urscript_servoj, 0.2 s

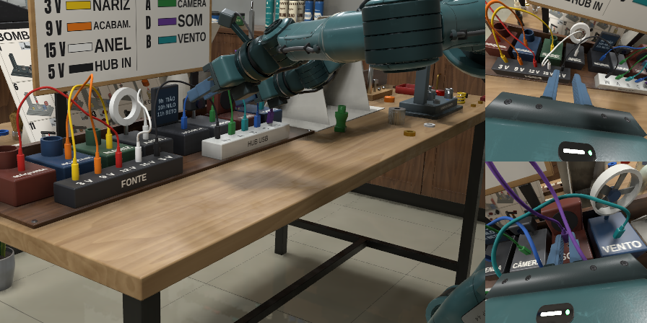R joints 88 5 -117 72 -158 59 107, 676 1 96, 91 0 -42, 0 -100 0, 12. L joints 95 91 -105 126 -145 37 59, 496 374 182, 86 -5 -50, -6 -100 -1, 26. Torso joints 357. Base. Camera -236 1257 385, 56 -78 -27, -81 -59 3
servoj([1.5445, 0.0840, -2.0448, 1.2615, -2.7598, 1.0303, 1.8627]) # right
rq_move(228) # right
servoj([1.6590, 1.5951, -1.8258, 2.2030, -2.5252, 0.6524, 1.0346]) # left
rq_move(195) # left
set_torso([0.357])
set_base([0.000, 0.000, 0.0000])

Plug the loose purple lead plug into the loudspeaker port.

servoj([1.5423, 0.0795, -2.0436, 1.2495, -2.7582, 1.0244, 1.8583]) # right
rq_move(255) # right
set_base([0.000, 0.000, -0.0001])
